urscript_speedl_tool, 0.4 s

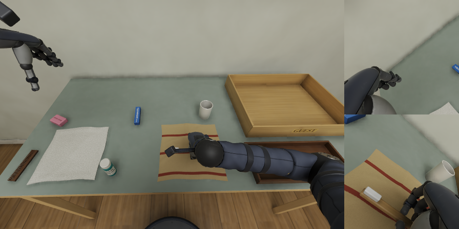R 80 551 284, 0 100 0, -2 0 100, 3, tips 18 33 106, 18 59 107, 6 44 64, -10 42 57, -22 41 53. L -358 240 367, 0 100 0, 0 0 -100, 96, tips 15 12 123, 21 -106 124, 4 -106 125, -13 -107 122, -28 -104 102. Base. Head 0 49. Camera 594, 0 75 66, 100 0 0

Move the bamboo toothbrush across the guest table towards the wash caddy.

speedl(in_tool([0.002, -0.012, 0.059, 0.00, 0.00, 0.00]), a=5) # right
rq_move(255) # right
set_thumb([0.000, 0.000, 0.000]) # right
set_index([0.000, 0.000, 0.000]) # right
set_middle([0.000, 0.000, 0.000]) # right
set_ring([0.000, 0.000, 0.000]) # right
set_little([0.000, 0.000, 0.000]) # right
speedl(in_tool([0.000, 0.000, 0.000, 0.00, 0.00, 0.00]), a=5) # left
rq_move(0) # left
set_thumb([0.000, 0.000, 0.000]) # left
set_index([0.000, 0.000, 0.000]) # left
set_middle([0.000, 0.000, 0.000]) # left
set_ring([0.000, 0.000, 0.000]) # left
set_little([0.000, 0.000, 0.000]) # left
set_base([0.000, 0.000, 0.000])
set_head([0.00, 0.00])
